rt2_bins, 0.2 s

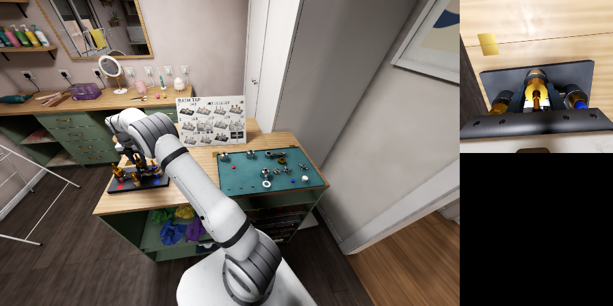R 710 219 85, -1 1 -100, -39 -92 0, 39. Base. Head -31 43. Camera -5 107 657, 63 -38 -68, -51 -86 0

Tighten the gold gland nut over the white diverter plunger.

0 128 128 128 127 128 47 185 128 128 128 128 128
